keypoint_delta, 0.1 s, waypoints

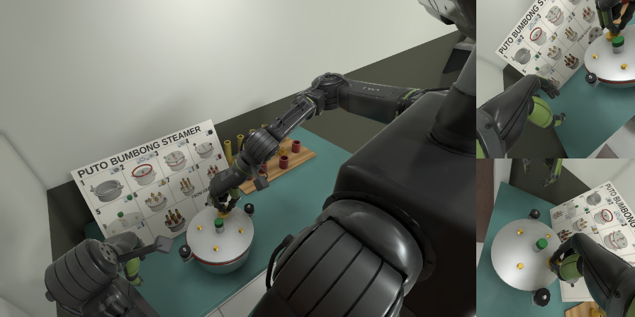R -64 531 446, 0 100 0, -100 0 -9, 0, tips 14 40 123, 19 52 124, 6 43 71, -10 41 63, -21 39 57. L -246 498 260, 0 100 0, 35 0 -94, 41, tips 15 -19 124, 23 -75 125, 6 -75 125, -10 -40 66, -22 -39 60. Base. Camera 1470, -4 62 78, 100 6 0

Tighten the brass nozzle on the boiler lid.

R500501500501500502501500502t504521492i501482491m500500498r500500497l501501498 L500500500499500505501500496t500500500i500501500m500500500r500500499l500500500 B500501500
